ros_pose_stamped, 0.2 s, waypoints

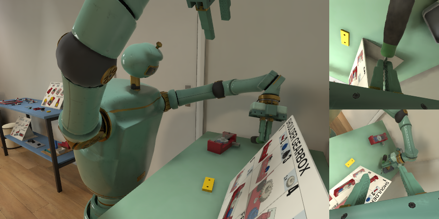R 502 -124 497, 0 71 -70, 34 66 67, 59. L 624 110 152, -3 -43 -90, 96 23 -14, 5. Base. Camera 609 -585 399, -47 86 -22, 88 48 -2
right_pose: {position: {x: 0.5015, y: -0.1237, z: 0.4967}, orientation: {x: -0.160, y: -0.908, z: -0.381, w: 0.067}}
right_gripper: {position: 0.0595}
left_pose: {position: {x: 0.6241, y: 0.1102, z: 0.1517}, orientation: {x: 0.591, y: 0.776, z: -0.185, w: 0.123}}
left_gripper: {position: 0.0053}
base: {forward: 0.0000, left: 0.0000, turn_left: 0.000}

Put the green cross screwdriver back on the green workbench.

right_pose: {position: {x: 0.5016, y: -0.1237, z: 0.4966}, orientation: {x: -0.160, y: -0.908, z: -0.381, w: 0.067}}
left_pose: {position: {x: 0.6410, y: 0.1064, z: 0.1180}, orientation: {x: 0.408, y: 0.890, z: -0.191, w: 0.072}}
left_gripper: {position: 0.0001}
